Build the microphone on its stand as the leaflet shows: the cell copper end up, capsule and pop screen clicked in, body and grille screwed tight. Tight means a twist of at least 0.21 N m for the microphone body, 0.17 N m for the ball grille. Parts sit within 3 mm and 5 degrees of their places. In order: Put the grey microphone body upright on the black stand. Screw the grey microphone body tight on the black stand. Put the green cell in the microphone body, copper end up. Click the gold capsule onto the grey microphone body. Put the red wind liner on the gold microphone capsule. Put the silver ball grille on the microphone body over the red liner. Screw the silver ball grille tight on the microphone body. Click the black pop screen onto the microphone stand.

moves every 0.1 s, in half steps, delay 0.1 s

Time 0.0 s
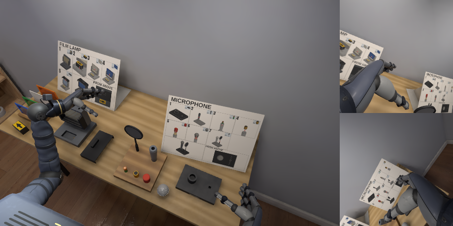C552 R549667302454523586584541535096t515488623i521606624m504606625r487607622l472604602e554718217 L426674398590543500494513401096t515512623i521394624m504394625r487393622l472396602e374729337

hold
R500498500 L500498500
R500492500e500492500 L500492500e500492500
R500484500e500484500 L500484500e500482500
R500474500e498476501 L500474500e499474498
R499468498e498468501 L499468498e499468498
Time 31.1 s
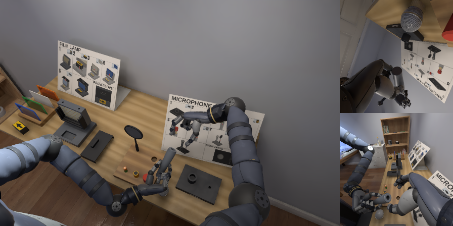C552 R511674354454574451424496565054t515512625i524581626m506581625r490540566l479539559e548638286 L497697338539469587411463527013t518473624i518435626m506455562r490457556l478458551e396668340

R483538485494496502500
R482536480494496502500
R481532479496498501500
R480530477497498499500 L499500498t502469488
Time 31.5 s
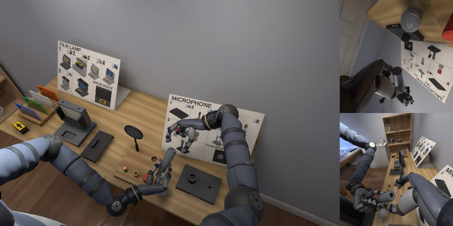C552 R507682350455571446422498563054t515512625i524581626m506581625r490540566l479539559e547643284 L497697338539469587411463527013t518473624i518435626m506455562r490457556l478458551e396668340

R482530476
R482526480
R485522484
R491512489
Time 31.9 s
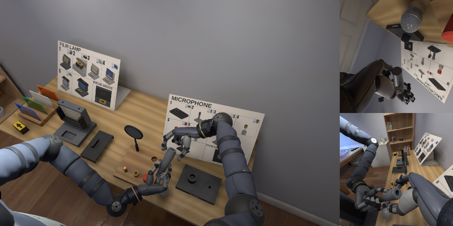C552 R503687346456571445422499562054t515512625i524581626m506581625r490540566l479539559e548646281 L497697338539469587411463527013t518473624i518435626m506455562r490457556l478458551e396668340

hold
hold
Rt500503500i500498500m500498500
Rt500505500i500495500m500495500
Rm500495500
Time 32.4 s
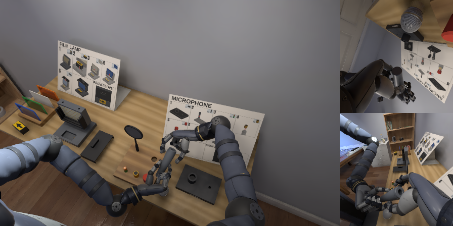C552 R502689345456571445422499562053t515513625i524581626m506581625r490540566l479539559e548647280 L497697338539469587411463527013t518473624i518435626m506455562r490457556l478458551e396668340

Rt500505500i500495500m500495500
Rt500504500i500494500m500495500
Rt500504500i500494500m500495500
Rt499504500i500493500m500495500
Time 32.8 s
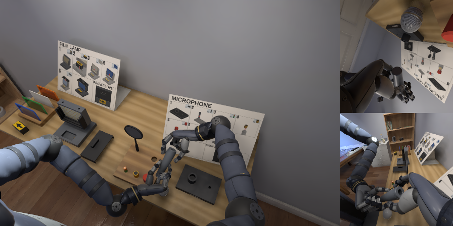C552 R502689345456571445422499562040t516519625i524574626m506574625r490540566l479539559e548647280 L497697338539469587411463527013t518473624i518435626m506455562r490457556l478458551e396668340

Rt499505500i500493500m500495500
Rt500505500i500498500m500495500
Rt500505500i500500499m500495500
Rt501513497i499490498m500494498r500500499
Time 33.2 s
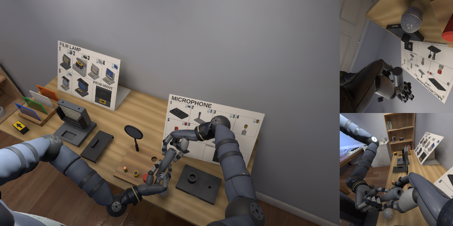C552 R502689345456571445422499562030t515523625i524569626m506568626r490540566l479539559e548647280 L497697338539469587411463527013t517473624i518435626m506455562r490457556l478458551e396668340

Rt503527491i498482495m500488495r500500497l500500498
Rt503532488i497480494m499485493
Rr500500497l501500497
Rt503532488i497479493m500484493r500500497
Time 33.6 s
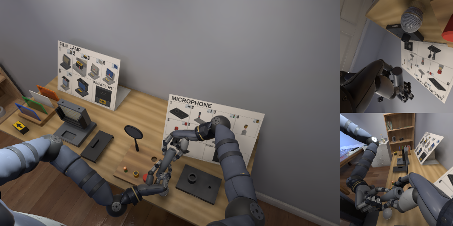C552 R502689345456571445422499562026t515526624i524567626m505567625r490540563l479539557e548647280 L497697338539469587411463527013t517473624i518435626m506455562r490457556l478458551e396668340

Rr500500497l501501498
Rr500500497l500500498
Rt504534486m499483493r500500497l500500498
Rt505538483i495478492m499481492l500500498
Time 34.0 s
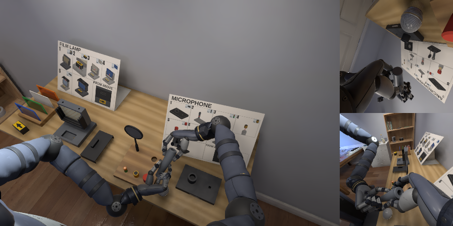C552 R502689345456571445422499562025t515526624i526566626m507567625r490540559l479540554e548647280 L497697338539469587411463526013t517473624i518435626m506455562r490457556l478458551e396668340

Rr500501498l500501498 Lt503474491i502527489
Rt504532488i496480494m499484494r500501498l500501498 Lt501489497i500512497
Rt504534487i496479493m499483493 Lt500501500i501500500
Rt504538483i496476491m499481491r499501499l500501499 Lt500502500i502498500
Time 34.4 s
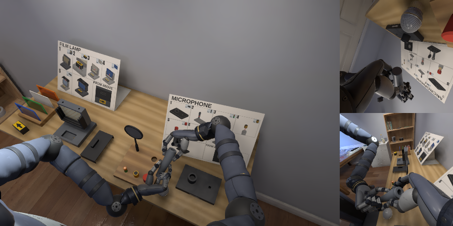C552 R502689345456571445422499562025t516526624i525566626m506567625r491541557l479541552e548647280 L497697338539469587411463526015t517474624i516433626m506455562r490457556l478458551e396668340

Rt503533487i496479492m499484493 Lt500503500i502498500
Rt503532488i496480493r500501499l500501499 Lt500504500i501497500
Rt504532488r500502499 Lt499510500i499491500m500501504r500501504l500501503
Lt499514500i498483499m500502507
